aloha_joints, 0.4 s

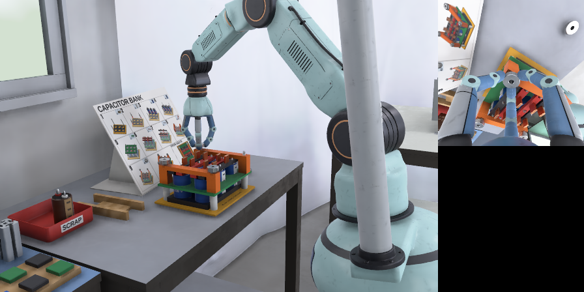R joints 22 32 82 4 59 156, 514 -209 132, 0 0 -100, -100 -1 0, 24, tips 0 -20 146, 18 11 146, -16 10 146. Torso joints 270. Base. Camera -218 948 493, 48 -84 -26, -87 -49 -2
[0.385, 0.552, 1.436, 0.068, 1.023, 2.718, 0.17, 0.000, -0.020, 0.146, 0.018, 0.011, 0.146, -0.016, 0.010, 0.146, 0.270, 0.000, 0.000, 0.000]

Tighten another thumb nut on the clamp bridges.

[0.384, 0.551, 1.436, 0.068, 1.022, 2.920, 0.27, 0.000, -0.027, 0.146, 0.024, 0.013, 0.147, -0.024, 0.014, 0.146, 0.270, 0.000, 0.000, 0.000]
